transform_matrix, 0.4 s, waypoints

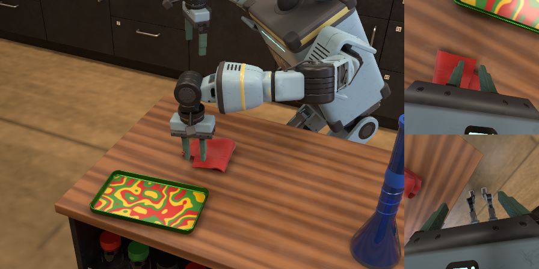R 459 20 205, 0 0 -100, 0 -100 0, 110. L 581 355 39, -6 5 -100, 82 -56 -8, 33. Camera 965 1403 891, -29 -76 -57, -94 35 1
right matrix: 1.000 0.000 0.000 0.459 0.000 -1.000 0.000 0.020 0.000 0.000 -1.000 0.205; gripper: 0.110
left matrix: 0.565 0.823 -0.062 0.581 0.825 -0.563 0.049 0.355 0.005 -0.079 -0.997 0.039; gripper: 0.033

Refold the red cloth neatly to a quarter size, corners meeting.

left matrix: 0.564 0.824 -0.053 0.579 0.826 -0.563 0.042 0.356 0.005 -0.067 -0.998 0.023
